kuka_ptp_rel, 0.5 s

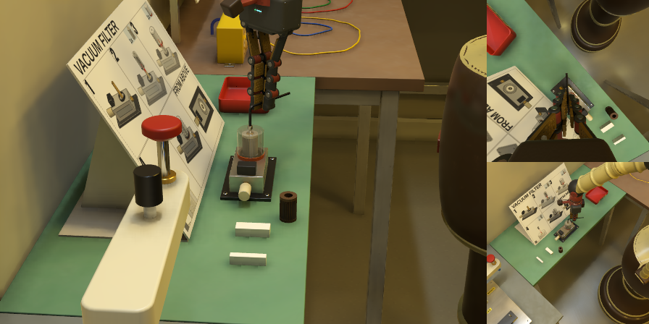R joints -35 8 33 100 -2 36 153, 458 292 128, 5 0 -100, -90 44 -4, 2. Torso joints 257. Camera 76 1458 616, 31 -84 -44, -94 -33 -1

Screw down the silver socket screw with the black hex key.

PTP_REL {A1 -0.61, A2 -0.02, A3 0.03, A4 -0.05, A5 -0.41, A6 0.43, A7 8.07}
GRIP(0.0)
